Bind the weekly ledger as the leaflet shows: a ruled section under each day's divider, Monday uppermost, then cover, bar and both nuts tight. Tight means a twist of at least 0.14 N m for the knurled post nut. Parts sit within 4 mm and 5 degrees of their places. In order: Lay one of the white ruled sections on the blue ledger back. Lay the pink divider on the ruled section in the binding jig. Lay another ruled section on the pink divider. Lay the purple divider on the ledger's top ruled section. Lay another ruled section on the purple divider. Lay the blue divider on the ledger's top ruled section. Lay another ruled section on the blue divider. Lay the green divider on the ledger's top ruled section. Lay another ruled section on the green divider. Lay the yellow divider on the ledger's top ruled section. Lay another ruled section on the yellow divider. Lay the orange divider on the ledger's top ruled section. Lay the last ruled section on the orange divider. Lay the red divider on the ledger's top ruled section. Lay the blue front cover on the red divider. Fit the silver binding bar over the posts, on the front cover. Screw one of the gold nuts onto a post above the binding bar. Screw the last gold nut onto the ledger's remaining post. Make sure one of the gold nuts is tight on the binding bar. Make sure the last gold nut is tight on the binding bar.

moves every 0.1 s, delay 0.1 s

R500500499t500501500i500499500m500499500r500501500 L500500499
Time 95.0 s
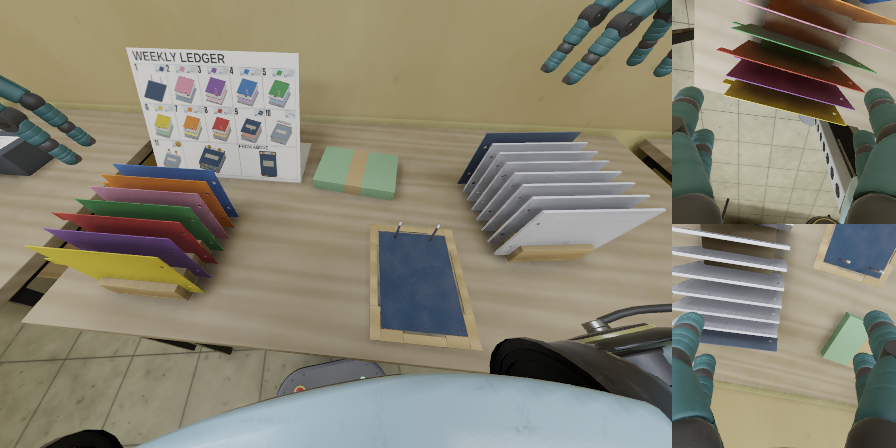C553 R591524334501600499401500483112t519434631i519566631m481566631r481434631e596492260 L408538309500600499599500517112t519566631i519434631m481434631r481566631e393505236

R501501497500498500500t500512500i500488500m500488500r500512500
R503503496500496500500e508505499
R506508493500491500500t500511499i500489499m500489499r500511499e517510497
R509513490500486500500t500511499i500490499m500490499r500510499e525517496
R513518488500481500500t500512500i500489500m500489500r500511500
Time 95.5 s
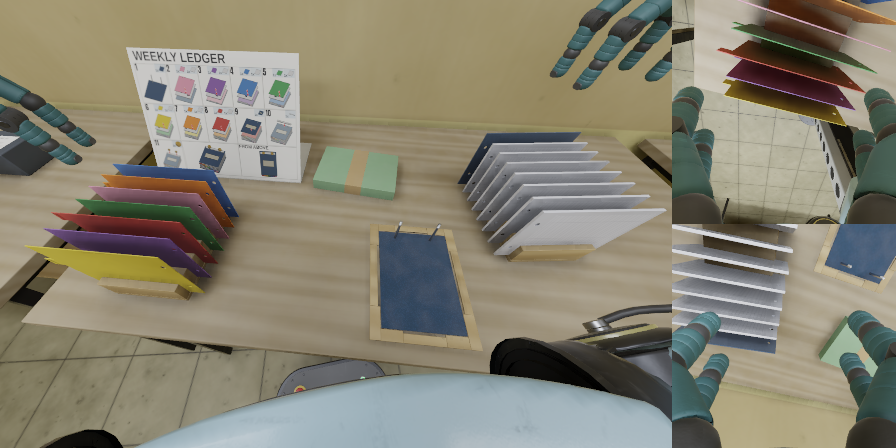C553 R592526332501600499403501475085t519450631i519551631m481551631r481449631e600494259 L408539309500600499599500517112t519566631i519434631m481434631r481566631e393505236

R515520486500478500500t500513500i500488500m500488500r500512500
R516520486500476500500t500513500i500488500m500488500r500512500
R516520486500476500500t500512500i500488500m500488500r500512500
R516521485500476500500t500512500i500488500m500488500r500512500
R515521485500476500500t500512500i500488500m500488500r500512500
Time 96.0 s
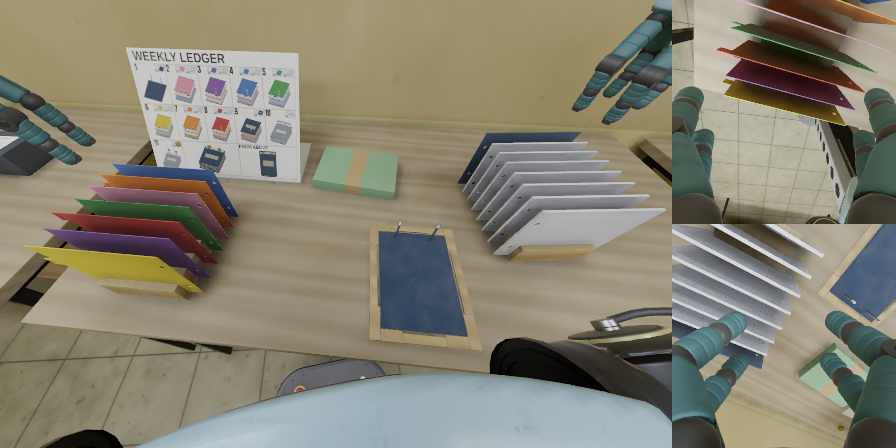C553 R598534327501600500416501446048t519470631i519534631m481534631r481466631e610502255 L407538309500600499599500517112t519566631i519434631m481434631r481566631e393505236

R515522485500475500500t500512500i500488500m500488500r500512500e517518487
R515521485500475500500t500510500i500488500m500488500r500512500
R515521485500475500500t500505500i500489500m500489500r500511500e512514486
R515521485499476500500t500503500i500494500m500494500r500506500
R515521485499476499500i500498499m500498499r500502499e509512485
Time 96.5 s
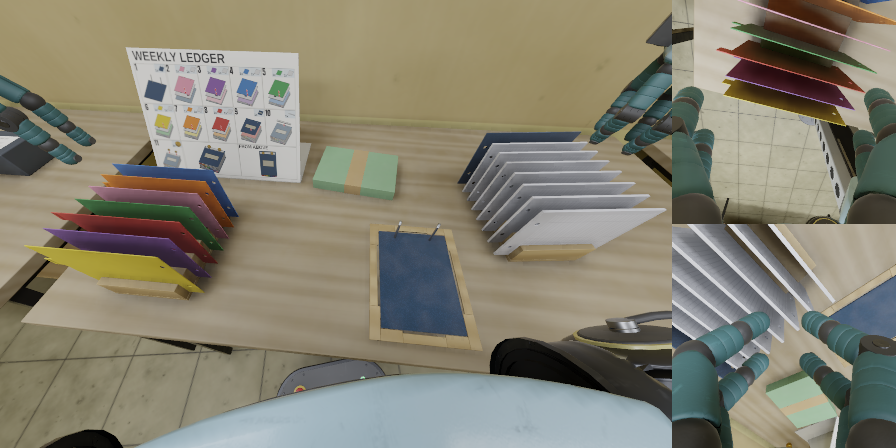C553 R604543322500600500438500421019t519483631i519518631m481518631r481482631e617510249 L407538309500600499599500517112t519566631i519434631m481434631r481566631e392505236

R515521485500476499500t500507498i500492497m500492497r500508497e506509484
R516521485500476499500t500501500i500498500m500498500r500502500
R516521485500476500500t500503498i500493498m500493498r500507498
R516521485500476500500t500497501i500502501m500502501r500498501
R516521486500476500500
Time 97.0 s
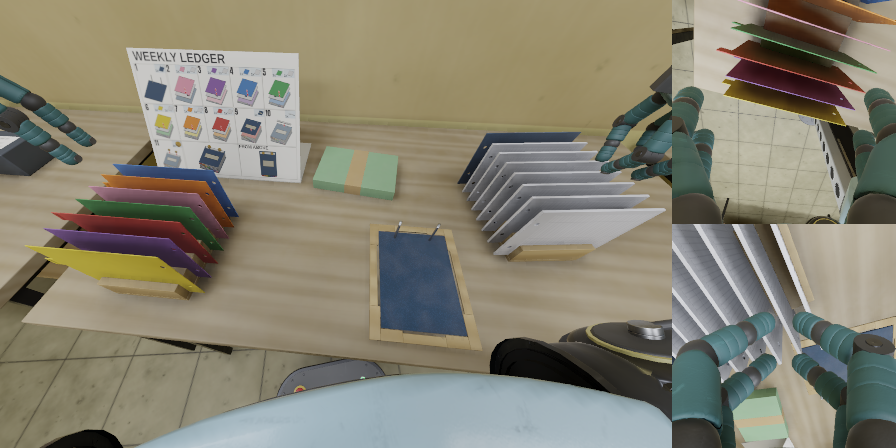C553 R611552317500600501467501405010t519486630i519513630m481513630r481487630e620515242 L407538309500600499599500517112t519566631i519434631m481434631r481566631e393505236

R516521486500476500500
R515520486499477499500
R513518488499480499500
R510514491500484499500
R506509494500490500500
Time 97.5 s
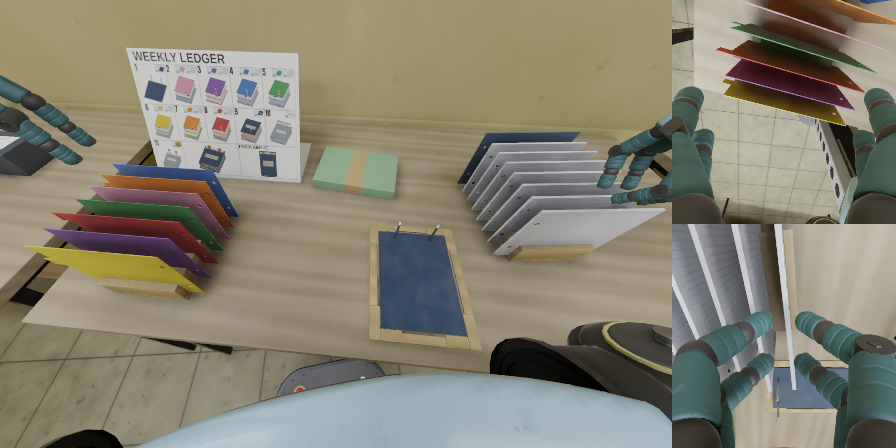C553 R616560312501600500497500400016t519484631i519516631m481516631r481484631e622520237 L407538309500600499599500517112t519566631i519434631m481434631r481566631e392505236

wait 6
R500499498
hold
hold
R500499498
hold
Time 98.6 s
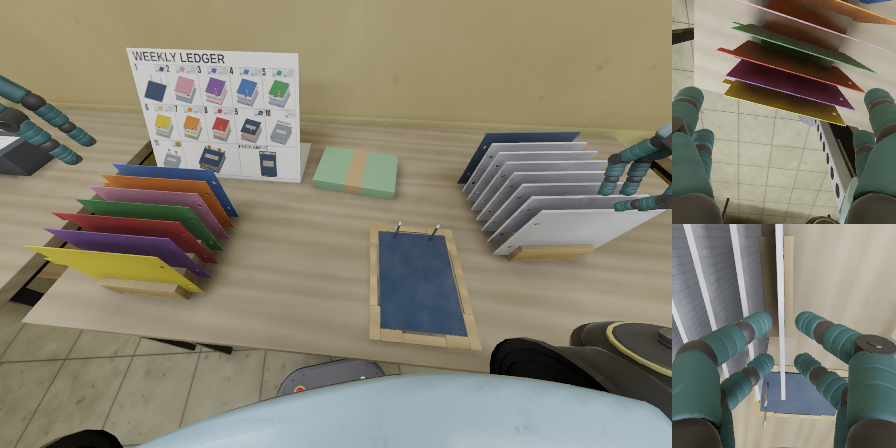C553 R617561311500600500501500400016t519484631i519516631m481516631r481484631e622521236 L407538309500600499599500517112t519566631i519434631m481434631r481566631e392505236

hold
Rt500488500i500492500m500492500r500491500
Rt500485500i500487495m500487495
Ri500486495m500486495r500490501
Ri500488494m500488494r500490500
Rr500493500
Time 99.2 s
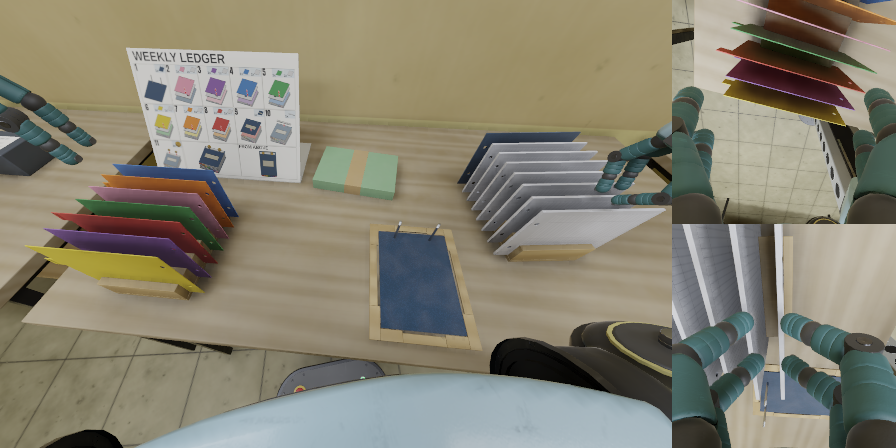C553 R617561311500600500501500400016t519469631i519502626m481502626r481473631e622521236 L407538309500600499599500517112t519566631i519434631m481434631r481566631e392505236

hold
hold
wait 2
Rt500504500i500503502m500503502r500504500
hold
hold
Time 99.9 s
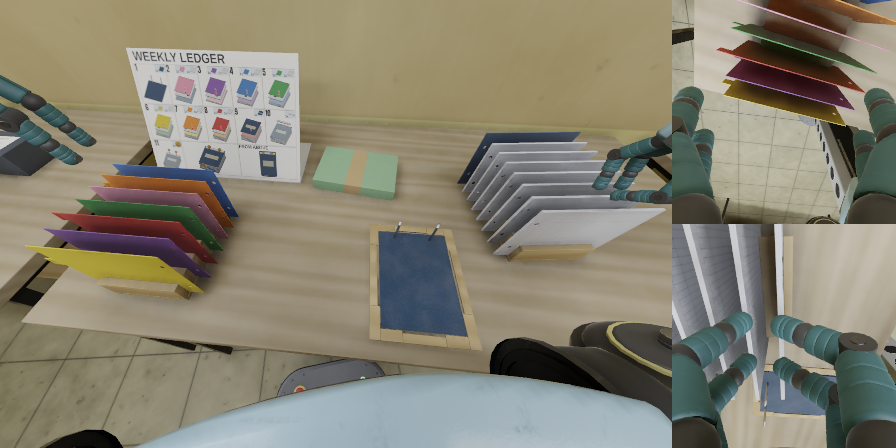C553 R617561311500600500501500400012t519472631i519500625m481500625r481471631e622521236 L407538309500600499599500517112t519566631i519434631m481434631r481566631e392505236

Ri500501501m500501501
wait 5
R499501498503500500500
R499502497506500500500
R499505495511500500500
R499508493516499500500 L500499498
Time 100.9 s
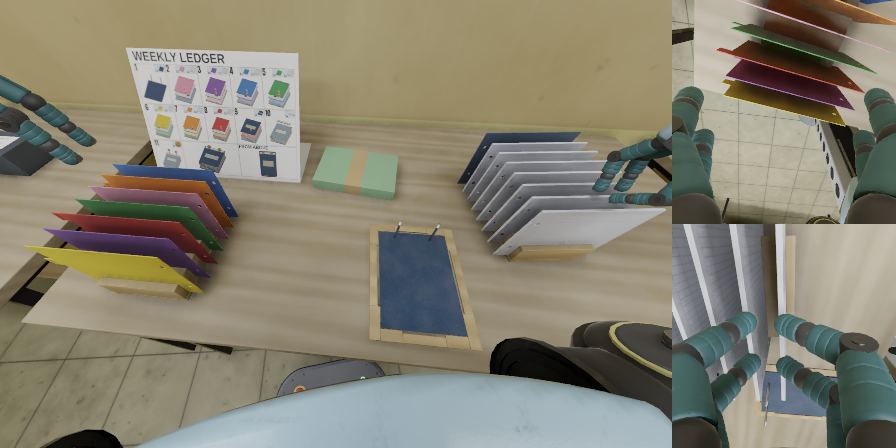C553 R617562311500600505501505400012t519473631i519501626m481501626r481473631e621521232 L407538309500600499599500517112t519566631i519434631m481434631r481566631e392505236

R499510492519499500500
R498511492520499500500
R498509493517500500500
R498508495513500500500e494516473
hold
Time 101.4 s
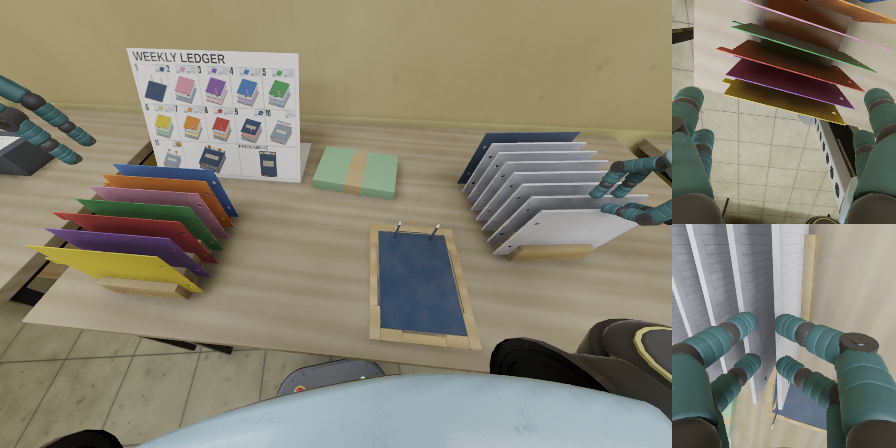C553 R616566309501596529502529404012t519473631i519501626m481501626r481473631e618526218 L408538309500600499599500517112t519566631i519434631m481434631r481566631e393505237

R499502498504500501500
hold
hold
hold
R500502499
R500505499
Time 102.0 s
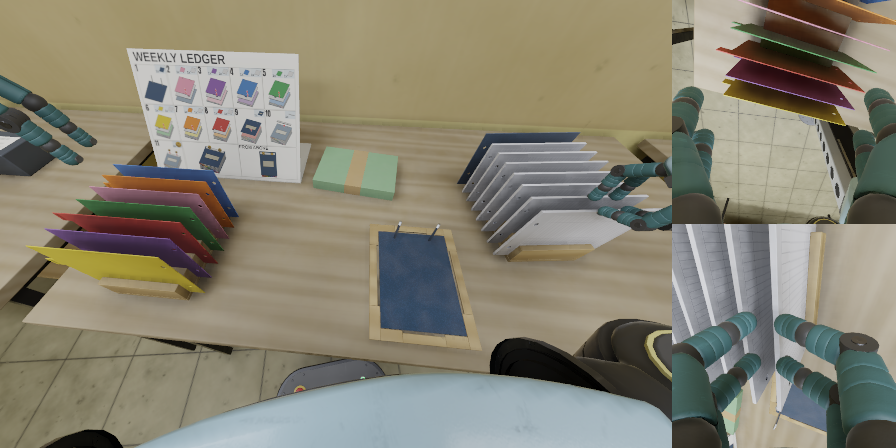C553 R616566309500595532502532405012t519473631i519501626m481501626r481473631e618528215 L408539309500600499599500517112t519566631i519434631m481434631r481566631e392505236

R500510498
R500513498
R500516498
R500517498
R500515498
